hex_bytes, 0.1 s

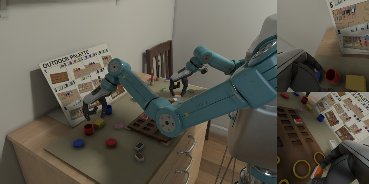R 195 479 922, 2 100 -6, -99 3 15, 13, tips 15 26 124, 15 65 125, 7 44 64. L -171 469 704, 0 100 0, 94 0 35, 24, tips 15 -20 124, 15 -74 126, 6 -43 75. Base. Camera 554, 0 45 89, 100 0 0

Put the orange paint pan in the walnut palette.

8ED8B280080081A893FF1800800800800800800800800800800800800800800800BF7800800800800800800800800800800800800
